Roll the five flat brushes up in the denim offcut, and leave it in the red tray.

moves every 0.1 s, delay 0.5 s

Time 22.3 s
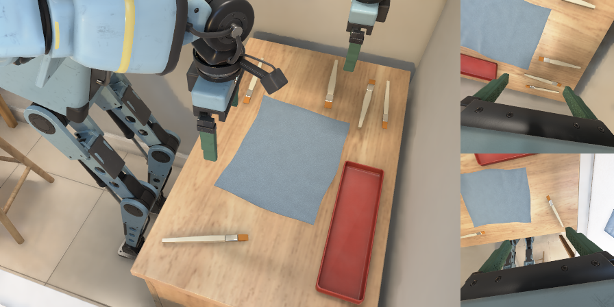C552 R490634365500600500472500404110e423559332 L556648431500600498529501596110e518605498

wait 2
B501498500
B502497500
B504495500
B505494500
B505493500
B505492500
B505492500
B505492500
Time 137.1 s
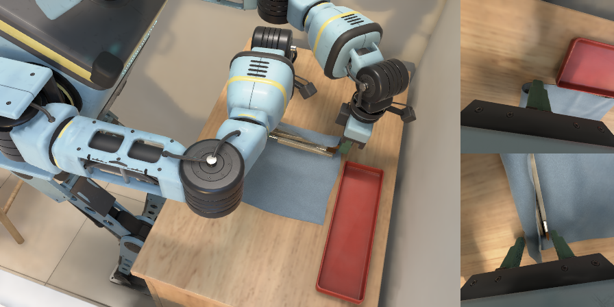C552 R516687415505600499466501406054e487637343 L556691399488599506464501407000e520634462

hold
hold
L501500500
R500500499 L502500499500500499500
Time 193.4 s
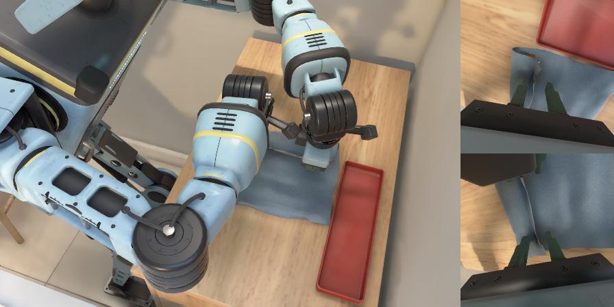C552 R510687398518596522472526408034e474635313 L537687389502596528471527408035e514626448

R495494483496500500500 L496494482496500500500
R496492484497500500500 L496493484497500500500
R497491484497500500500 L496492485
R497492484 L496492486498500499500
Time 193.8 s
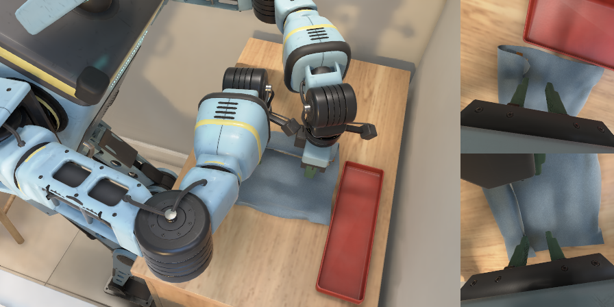C552 R509687393516598508472512405034e475631316 L536687384500599513471513405035e516627452

R498492484499500500500 L496492485
R497494484498501500500 L496495485498500500500
R496498485 L495498484498501499500
R496502485499500499500e490498488 L495502484
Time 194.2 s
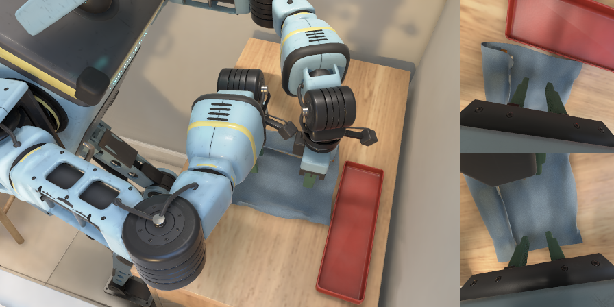C552 R507684385516599501472506404034e473628312 L534685376500600507471507405035e515627448

R496504483 L495504483499500499500
R495504484 L496504484499500499500
R496504487 L497503486499500498500
R498503490 L497503489
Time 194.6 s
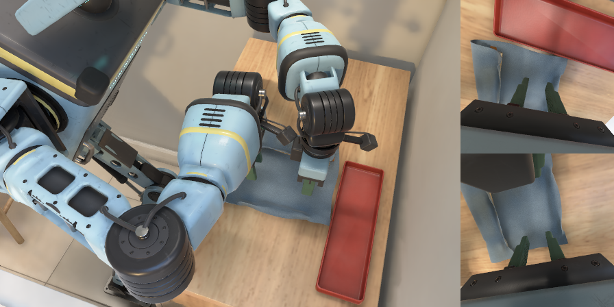C552 R505681378516599499471504404034e469626307 L532682370500600505471505404035e512626443

R499502493500500499500 L497502493
R499501495 L499500496
hold
hold
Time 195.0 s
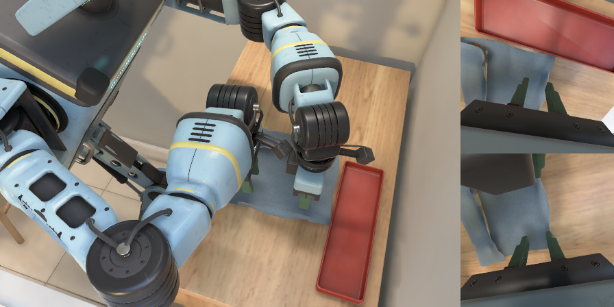C552 R504682371517599499471504404034e465626302 L531683363502600503470504405035e509627437

L500500500
hold
R500501500 L500501500
R499503499 L499503500
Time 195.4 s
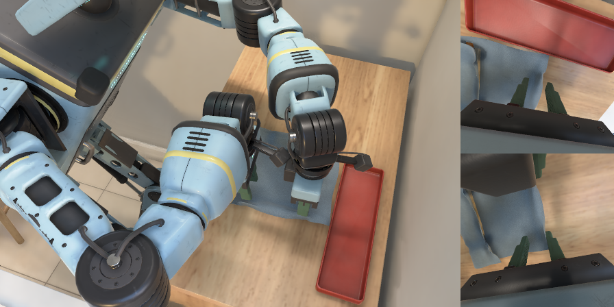C552 R503683369518598499472504404034e462627299 L530684360503600503470504405035e507627433

R498506498 L498506499
R498508496 L498508498500500499500
R498511495 L497510498
R498512495500500501500 L498512497
R498512497 L500512498
R499511498 L501511500
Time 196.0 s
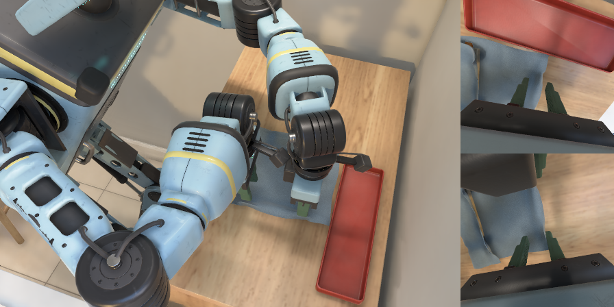C552 R503684368518598499472504404034e462627299 L530684360503600503470504405035e507628433

R499509499 L501509501
R499508499 L500507501
L500504501
R500502500
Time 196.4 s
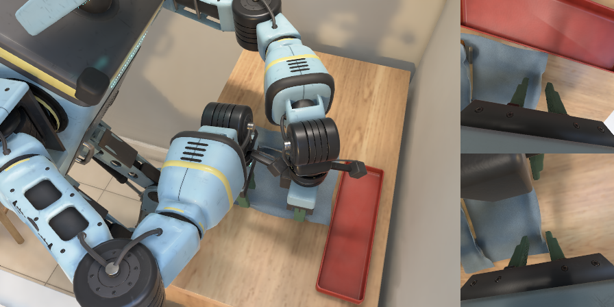C552 R502688367517598499472504404034e461630297 L529688359504600503470504405035e506630433

L500500500
hold
hold
hold
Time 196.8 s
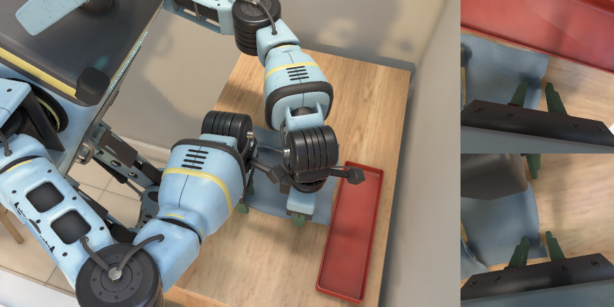C552 R502692366517599498472503404034e460632297 L529692359504600503470504405035e506632432

hold
R500501500 L500501500
L500502500
R501502500 L500502500
R501502500 L500502500
R500502500 L500502500
L500503500
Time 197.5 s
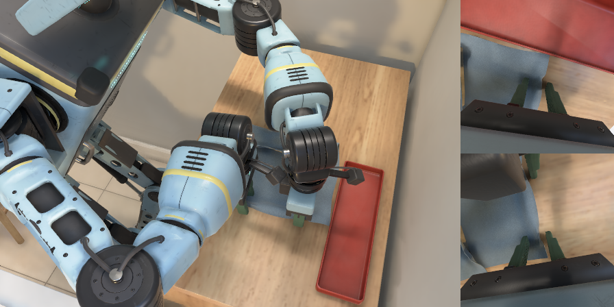C552 R502693366517599498471503404034e460632297 L529693359504600503470504405035e506632433

hold
L500502500
hold
R500502500
hold
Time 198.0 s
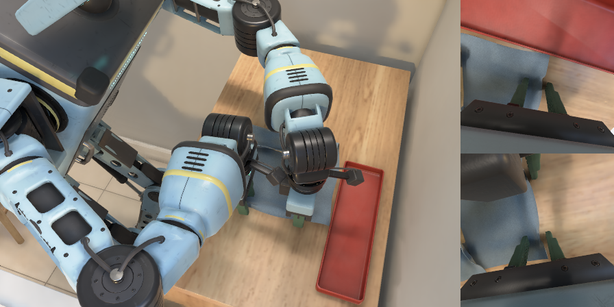C552 R502693366517598499472504404034e460633297 L529693359504600503470504405035e506633433

hold
R500502500500500500482 L500502500500500500481
hold
hold
R500502499500500500497
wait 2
R500502499499500501493 L500502499500500500492
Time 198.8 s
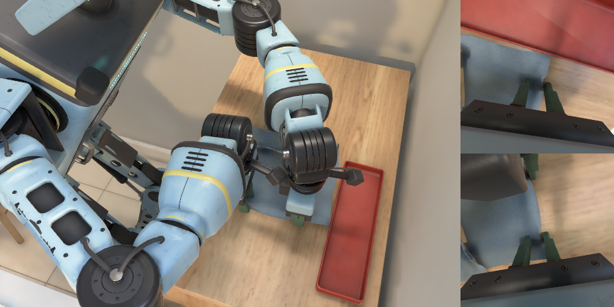C552 R502693366518598499472504404018e460633297 L529693359504600503470504405022e506633433

R500502499499500501493 L500502499500500500492
R500502499500500500495 L500502499500500500495
hold
hold
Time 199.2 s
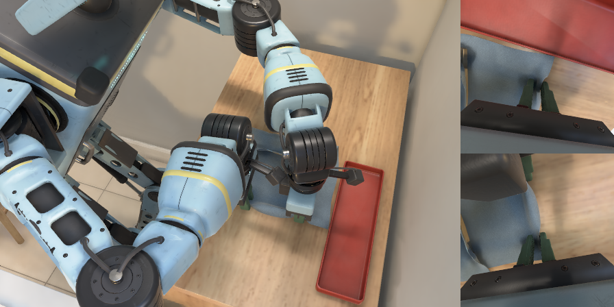C552 R502693366518598499472504404014e460633297 L529693359504600503470504405016e506633433

hold
hold
hold
hold
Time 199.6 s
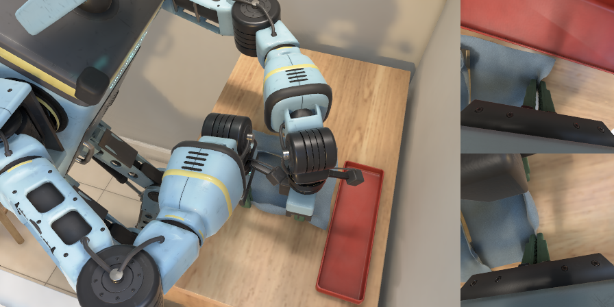C552 R502693366518598499472504404003e460633297 L529693359504600504470505405007e506633432

hold
hold
L500501500
hold
L500502499
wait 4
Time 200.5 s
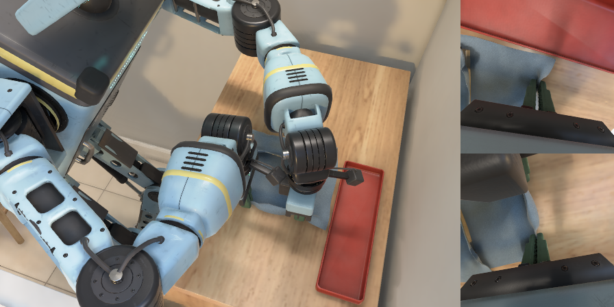C552 R502693366518598499472504404003e460633297 L529693359504600504470505405007e506632432

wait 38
R500499500 L501498500
R500495501 L501494500
R501490503 L501490502
R502486504499500501500 L501487504499500501500
R502482506 L502483506
R502480508500500501500 L502480508500500501500
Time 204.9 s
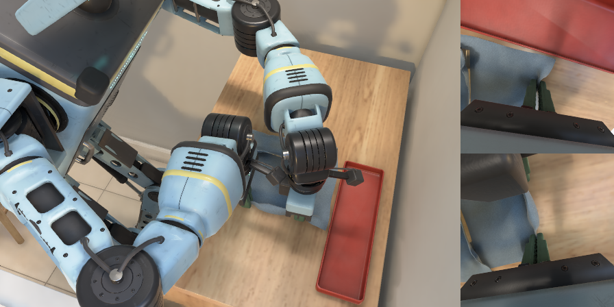C552 R502693366518598499472504404003e460633297 L529693359504600504470505405007e506633432

R502480510 L502480510501500501500
R503480512501500501500 L503481510501500502500
R504481513 L504482511
R504481514501500501500 L505483512
